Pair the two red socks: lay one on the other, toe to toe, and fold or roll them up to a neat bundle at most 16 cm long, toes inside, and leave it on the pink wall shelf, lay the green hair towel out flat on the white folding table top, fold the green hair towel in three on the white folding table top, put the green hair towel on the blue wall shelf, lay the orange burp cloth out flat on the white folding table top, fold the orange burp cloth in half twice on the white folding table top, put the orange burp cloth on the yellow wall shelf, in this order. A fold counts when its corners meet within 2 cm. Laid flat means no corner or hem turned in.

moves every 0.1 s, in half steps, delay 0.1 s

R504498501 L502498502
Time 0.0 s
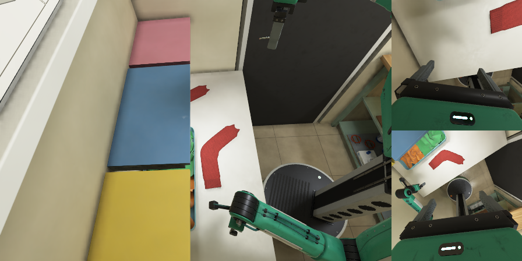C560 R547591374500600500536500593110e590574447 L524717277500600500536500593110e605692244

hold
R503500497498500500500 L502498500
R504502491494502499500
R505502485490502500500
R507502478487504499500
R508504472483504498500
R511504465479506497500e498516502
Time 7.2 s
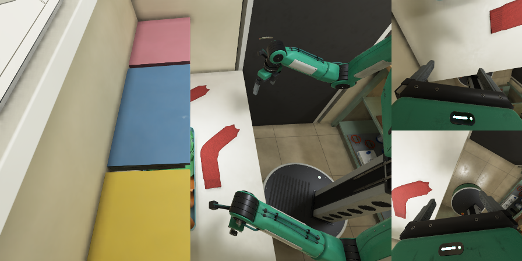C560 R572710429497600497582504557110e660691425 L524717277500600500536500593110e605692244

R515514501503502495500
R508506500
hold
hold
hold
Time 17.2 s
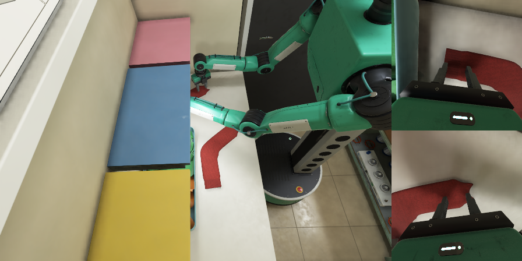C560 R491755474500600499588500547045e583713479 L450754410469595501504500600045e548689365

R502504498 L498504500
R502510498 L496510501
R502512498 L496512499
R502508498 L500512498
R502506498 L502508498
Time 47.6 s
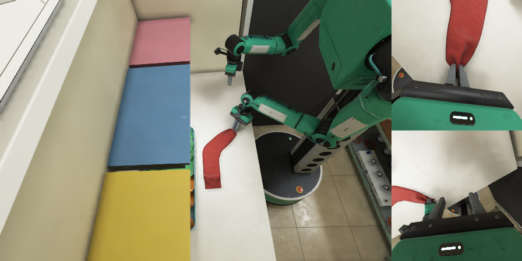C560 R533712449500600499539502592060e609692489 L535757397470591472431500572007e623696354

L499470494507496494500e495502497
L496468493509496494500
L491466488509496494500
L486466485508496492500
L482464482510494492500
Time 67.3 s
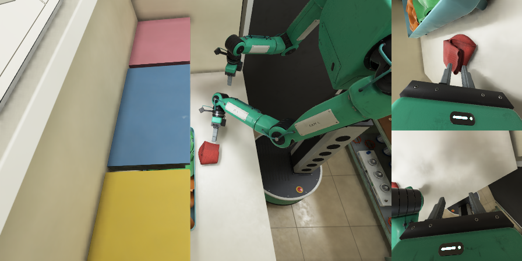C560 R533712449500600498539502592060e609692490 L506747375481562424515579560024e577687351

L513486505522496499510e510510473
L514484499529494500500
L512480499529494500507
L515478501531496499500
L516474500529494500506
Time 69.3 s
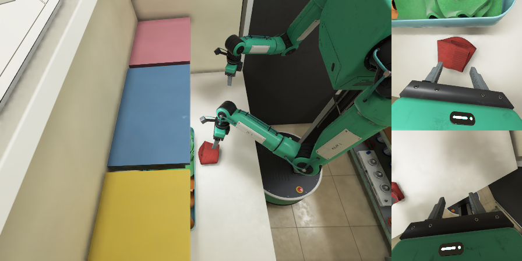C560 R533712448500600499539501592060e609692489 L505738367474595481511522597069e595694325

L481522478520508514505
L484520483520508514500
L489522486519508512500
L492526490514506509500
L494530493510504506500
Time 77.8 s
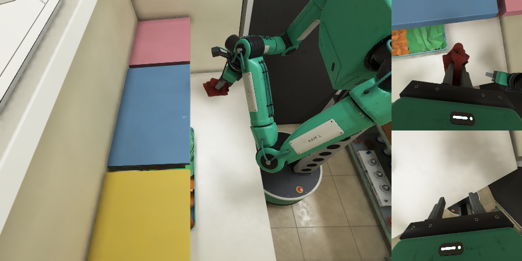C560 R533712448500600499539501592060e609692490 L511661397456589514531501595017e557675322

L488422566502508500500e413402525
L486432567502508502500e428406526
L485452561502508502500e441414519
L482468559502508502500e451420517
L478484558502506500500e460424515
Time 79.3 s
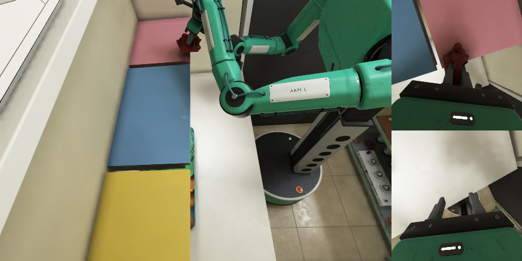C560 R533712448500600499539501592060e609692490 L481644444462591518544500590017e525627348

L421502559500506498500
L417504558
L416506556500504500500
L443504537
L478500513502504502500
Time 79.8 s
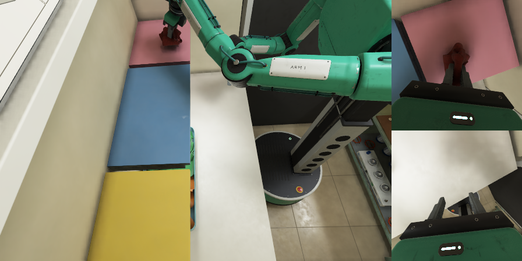C560 R533712449500600499539501592060e609692490 L460645460465592519547500588017e527616370

L497498497
hold
hold
hold
hold
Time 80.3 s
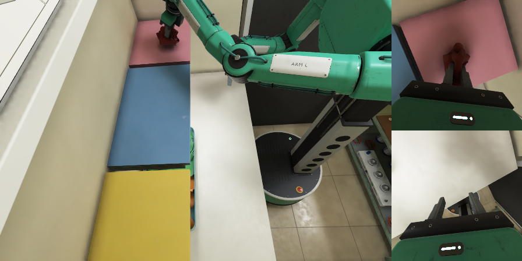C560 R533712448500600499539501592060e609692489 L458645460465591520548499588017e528614373

hold
L505496497
hold
hold
hold
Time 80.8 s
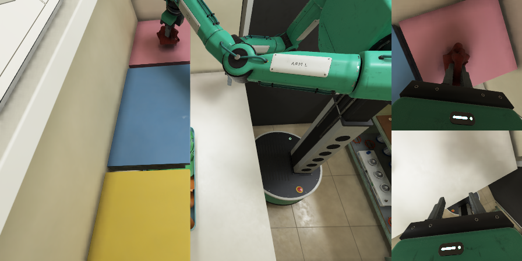C560 R533712448500600499539501592060e609692490 L459645460464591520548500588017e528614373

hold
L502506498
L500514498
L498518500
L498518500
L498516498
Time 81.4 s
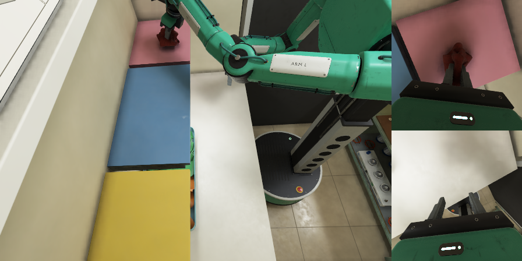C560 R533712449500600499539502592060e609692490 L458648461464591520548500588017e529615373

L500514498e501496506
L502512498
L503510495
L503512495
L503510495
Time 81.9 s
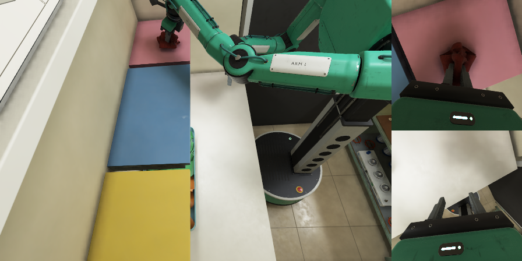C560 R533712449500600499539502592060e609691490 L457652461464591520548500588016e529616374

L503508497
L503506497
L503506497
L503504497
L502502498
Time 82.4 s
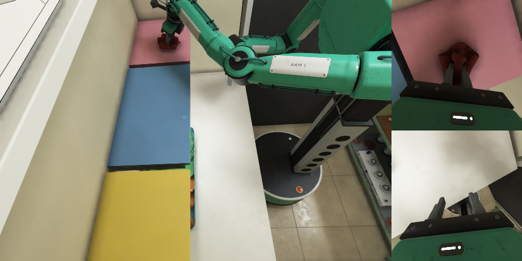C560 R533712449500600498539502592060e609691490 L457655461464591520548500588016e529618373

hold
L503500497
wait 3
L503502497
L502504498
L502506498
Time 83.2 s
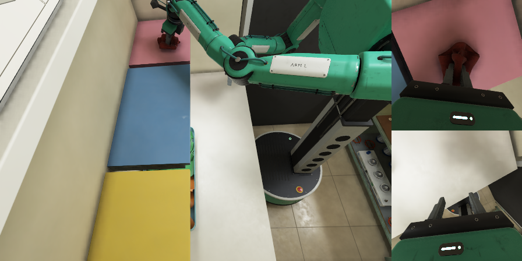C560 R533712449500600499539502592060e609691490 L457655461464591520548500588016e529618374

L501506496
hold
hold
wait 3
L503504497498500500515
hold
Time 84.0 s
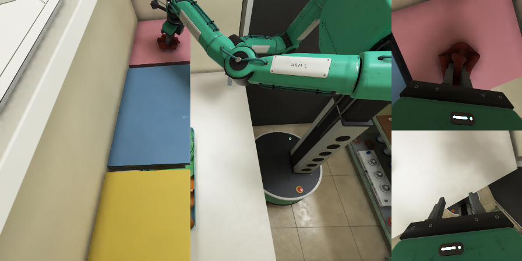C560 R533712449500600499539502592060e609691490 L457656461464591520548499588016e529618374

L503504497500500500490
L503504495500500500490
L503504495500500500490
L501504496500500498492
hold
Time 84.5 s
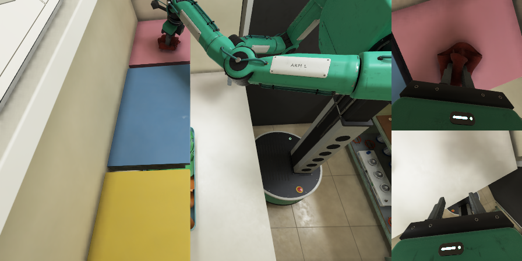C560 R533712449500600498539502592060e609691490 L457656461464591520548500588023e529618373

hold
L503504495498500500505
hold
L503504495500500500507
hold
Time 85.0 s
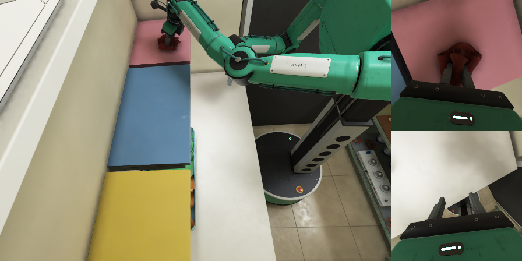C560 R533712448500600499539502592060e609691490 L457656461464591520548500588024e529618374

L503504497
hold
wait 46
L503504497500500500507
hold
hold
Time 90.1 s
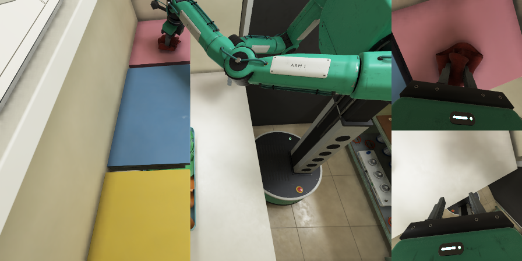C560 R533712449500600499539502592060e609691490 L457656461464591520548500588032e529618373

hold
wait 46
L503504497498500498507
hold
L505504497500500500507
hold
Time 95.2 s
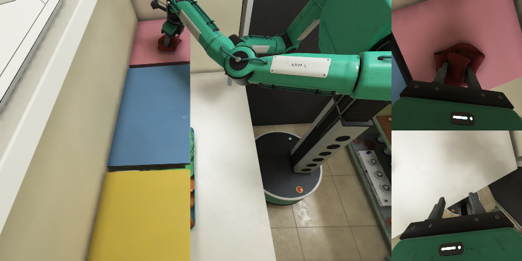C560 R533712449500600499539502592060e609691490 L457656461464591520548500588051e529618374

L503504495500500500507
hold
L505504497498500500507
hold
L504504499500500498508
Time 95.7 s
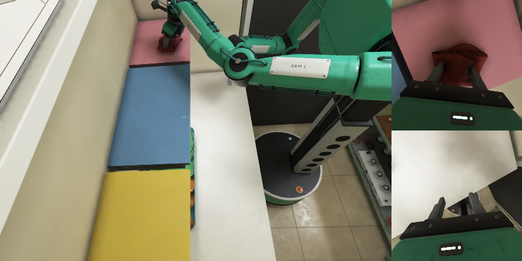C560 R533712448500600499539502592060e609691490 L458656461464591520548500588064e529619373

L503504497
hold
L505498497
L505490497498500500504
L505478497
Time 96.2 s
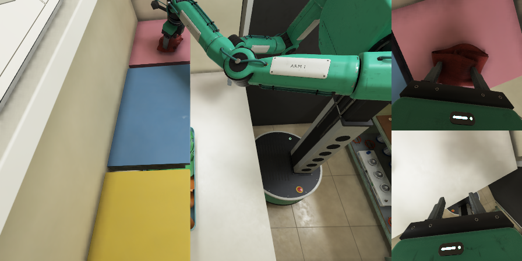C560 R533712449500600498539502592060e609691490 L458655460465591520548499588076e529619373

L505468497
L507462496
L508464492
L512464489
L515466486
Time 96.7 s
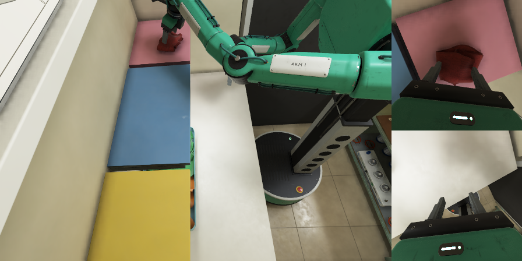C560 R533712449500600498539502592060e609691490 L459648460464591519548500588076e528616373

L519466485
L523466485
L518474488
hold
hold
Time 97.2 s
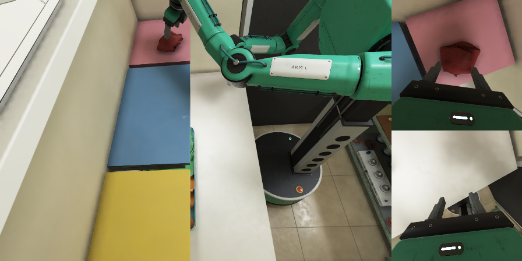C560 R533712448500600498539502592060e609691490 L463641457464591519548500588076e527615368

L503498497
hold
L503498497502500502488
L511500495503500505500
L525500490507498513476e492522465
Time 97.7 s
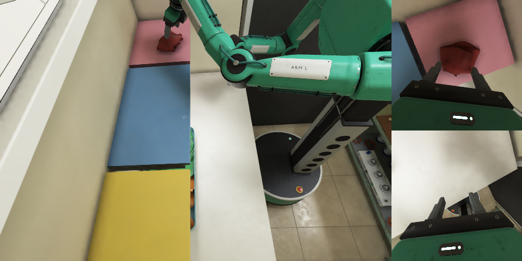C560 R533712449500600498539502592060e609691490 L463641457464591520548500588076e526615368

L532502489510498518500
L532502487511498520464
L530504489511496520500
L529506492511496520490
L527510494512498518500
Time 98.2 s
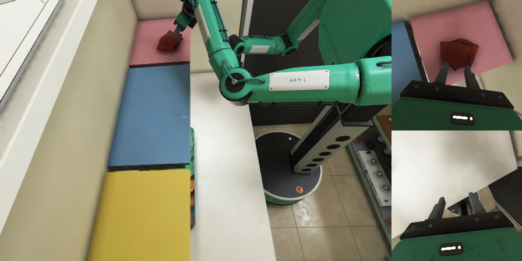C560 R533712448500600498539502592060e609692490 L470642455449582526546500589031e525623357

L525510492510498518490
L523514491510498518500
L521518493510498518490
L521526491508498519500
L519526494508498519490
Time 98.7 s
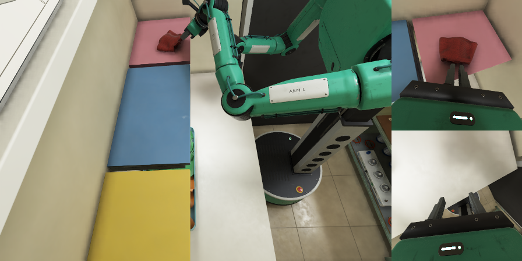C560 R533712449500600498539502592060e609692490 L476646454435570532544500590010e526632349

L517530492510498518500
L515530493510496518500e510532479
L511522495507498513500
hold
L502498498500500502500
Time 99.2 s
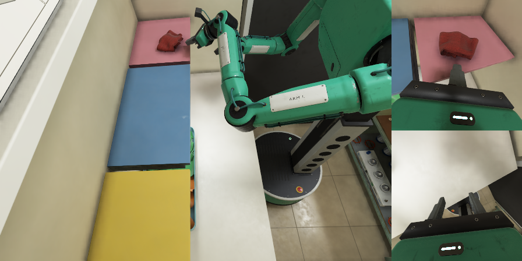C560 R533712448500600499539501592060e609692490 L479653453426558535542500591000e529640344

hold
hold
L496502499500500502500
L485506499503500503500
L478508503503500505500
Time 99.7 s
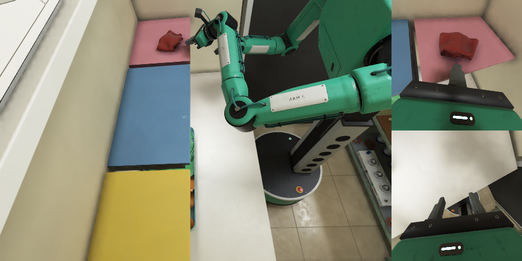C560 R533712449500600498539502592060e609692490 L478653454425556535542500591000e529640344

L478506503504500507500
L480502504
L480500504
L479496507
L479498507
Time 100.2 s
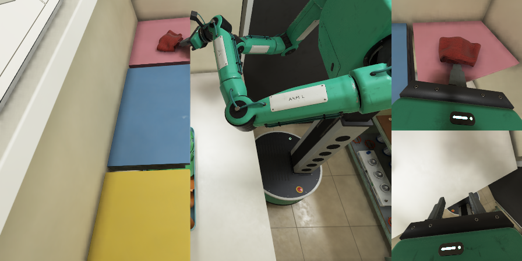C560 R533712448500600499539502592060e609692490 L472655455423553536542500591000e530641345

L481496508
L483496508
L487496505
L492498502
L496498501
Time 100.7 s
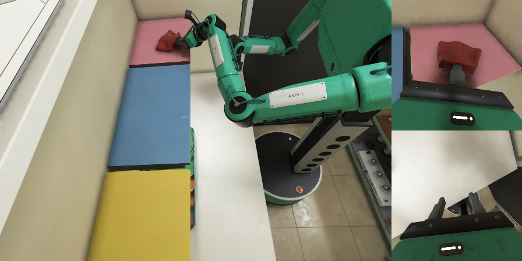C560 R533712449500600498539502592060e609692490 L467655457423553536542500591000e529640348

hold
L507496496e498492498
L514494491500500498500
L524490487
L535490482499500496500
